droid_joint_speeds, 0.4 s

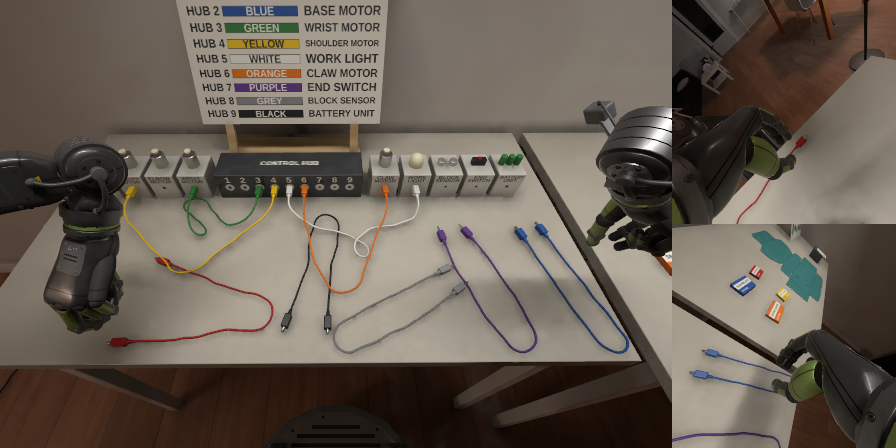R joints 122 71 -129 120 -112 104 -44, 384 -428 145, 3 0 -100, -1 -100 0, 23, tips 15 28 125, 24 66 126, 6 65 126, -10 41 66, -21 39 60. L joints 103 64 -118 114 -73 106 34, 300 353 93, 1 4 -100, 97 -26 0, 22, tips 15 -28 124, 24 -66 125, 7 -65 125, -10 -40 66, -21 -39 59. Torso joints 389. Base. Head 0 52. Camera 97 0 551, 62 0 -79, 0 -100 0

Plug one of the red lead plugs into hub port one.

[0.00, 0.00, 0.00, 0.00, 0.00, 0.00, 0.00, 0.77, 0.000, 0.000, 0.000, 0.000, 0.000, 0.000, 0.000, 0.000, 0.000, 0.000, 0.000, 0.000, 0.000, 0.000, 0.000, -0.21, 0.19, -0.05, 0.01, 0.07, -0.34, 0.44, 0.77, 0.000, 0.000, 0.000, 0.000, 0.000, 0.000, 0.000, 0.000, 0.000, 0.000, 0.000, 0.000, 0.000, 0.000, 0.000, 0.000, 0.000, 0.000, 0.000, 0.00, 0.00]
